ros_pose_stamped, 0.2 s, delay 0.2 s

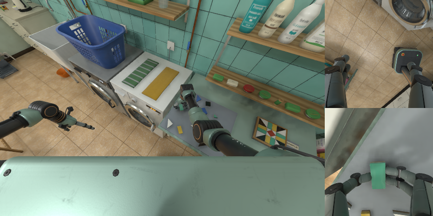R 566 -152 28, 0 0 -100, 16 -99 0, 25, tips 0 -22 129, 12 20 131, -12 19 131. L 346 512 156, 0 0 -100, 0 -100 0, 126, tips 0 75 145, 12 -74 147, -12 -74 147. Base. Camera 121 3 801, 50 0 -87, 0 -100 0
right_pose: {position: {x: 0.5663, y: -0.1521, z: 0.0276}, orientation: {x: 0.997, y: 0.079, z: -0.001, w: 0.002}}
right_gripper: {position: 0.0249}
right_thumb: {thumb_x: 0.0000, thumb_y: -0.0225, thumb_z: 0.1290}
right_index: {index_x: 0.0115, index_y: 0.0197, index_z: 0.1308}
right_middle: {middle_x: -0.0115, middle_y: 0.0194, middle_z: 0.1305}
left_pose: {position: {x: 0.3464, y: 0.5122, z: 0.1560}, orientation: {x: 1.000, y: 0.000, z: -0.001, w: 0.001}}
left_gripper: {position: 0.1261}
left_thumb: {thumb_x: 0.0000, thumb_y: 0.0751, thumb_z: 0.1455}
left_index: {index_x: 0.0115, index_y: -0.0741, index_z: 0.1465}
left_middle: {middle_x: -0.0115, middle_y: -0.0741, middle_z: 0.1465}
base: {forward: 0.0000, left: 0.0000, turn_left: 0.000}

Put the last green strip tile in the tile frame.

right_pose: {position: {x: 0.5213, y: -0.2128, z: 0.0305}, orientation: {x: 0.998, y: 0.056, z: -0.001, w: 0.002}}
right_gripper: {position: 0.0103}
right_thumb: {thumb_x: 0.0000, thumb_y: -0.0203, thumb_z: 0.1280}
right_index: {index_x: 0.0115, index_y: 0.0173, index_z: 0.1300}
right_middle: {middle_x: -0.0115, middle_y: 0.0168, middle_z: 0.1301}
left_pose: {position: {x: 0.3462, y: 0.5118, z: 0.1563}, orientation: {x: 1.000, y: 0.000, z: -0.001, w: 0.001}}
base: {forward: 0.0000, left: -0.0001, turn_left: 0.000}
